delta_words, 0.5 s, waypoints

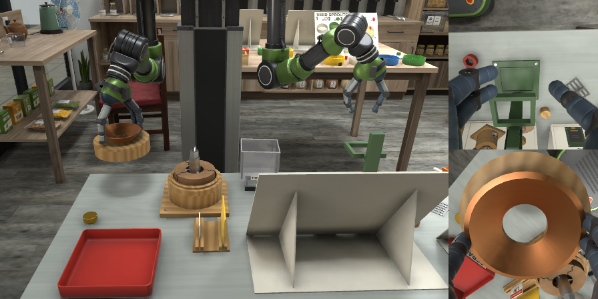R -287 419 1001, 1 100 0, 56 0 83, 112, tips 0 -64 146, 12 65 147, -12 65 147. L 427 373 1101, 0 100 0, 100 0 -7, 55, tips 0 37 145, 12 -35 146, -12 -36 146. Base. Camera 1356, 1 43 90, 100 -1 0

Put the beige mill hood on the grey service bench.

R left 5 down 79 tipaway 0 close 14t500526502i500478503m500479503 L right 0 open 1t500500500i500500500m500500500 B500500500
